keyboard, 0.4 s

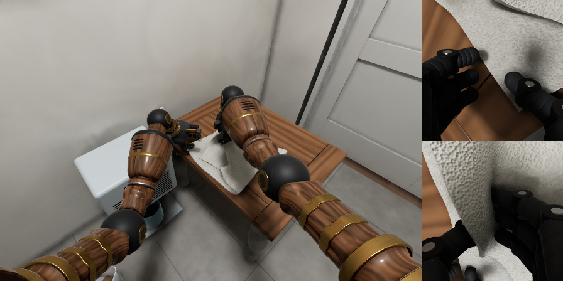R 52 618 627, -7 97 22, 54 22 -81, 3, tips 0 -11 145, 23 9 146, 0 10 148, -23 8 146. L -77 636 622, 39 82 42, -19 52 -83, 24, tips 0 21 144, 23 -21 146, 0 -21 146, -23 -21 146. Head 3 46. Camera 1115, 0 72 70, 100 0 0

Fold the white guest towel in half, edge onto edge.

R> a10 f5 w11 i3 j2 x3 L> z5 thumb 0 1 0
